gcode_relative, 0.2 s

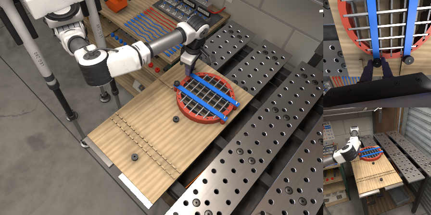R 620 322 65, 0 0 -100, 35 -94 0, 24. Base. Camera 1077 -176 859, -41 32 -85, 60 80 1

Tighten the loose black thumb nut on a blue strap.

G91 G1 X0.7 Y-0.5 Z-0.2 A0.0 B0.0 C-25.0 S0.0
